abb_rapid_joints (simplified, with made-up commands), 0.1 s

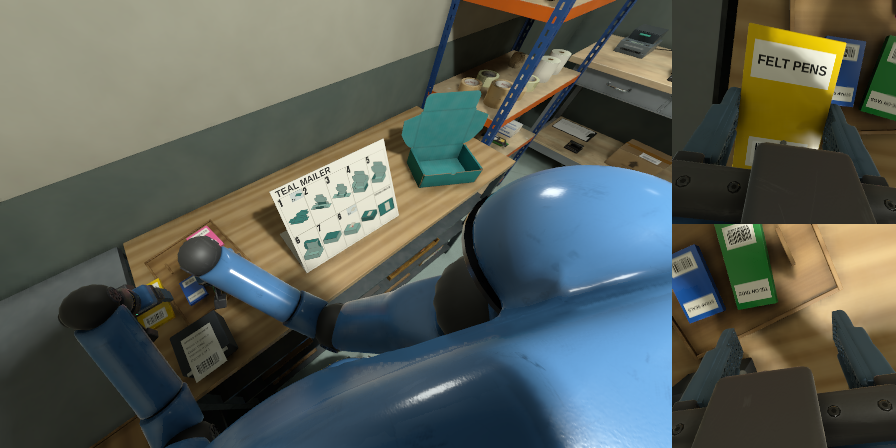R joints -39 22 102 -12 -108 34, 504 74 128, 32 1 -95, 1 -100 -1, 82. L joints 7 7 123 0 -108 0, 512 267 128, 37 4 -93, 12 -99 1, 73. Torso joints 711. Base. Camera 94 -36 768, 51 -30 -81, -51 -86 0
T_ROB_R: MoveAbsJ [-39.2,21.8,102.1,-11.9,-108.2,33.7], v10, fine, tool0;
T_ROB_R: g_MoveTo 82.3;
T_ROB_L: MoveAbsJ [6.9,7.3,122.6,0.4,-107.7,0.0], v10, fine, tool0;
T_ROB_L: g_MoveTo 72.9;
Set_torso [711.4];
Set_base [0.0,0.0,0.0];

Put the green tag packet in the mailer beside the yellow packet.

T_ROB_R: MoveAbsJ [-40.4,27.1,93.9,-10.6,-107.2,35.8], v400, fine, tool0;
T_ROB_L: MoveAbsJ [10.3,-1.2,132.8,3.3,-108.2,-5.9], v500, fine, tool0;
T_ROB_L: g_MoveTo 63.2;
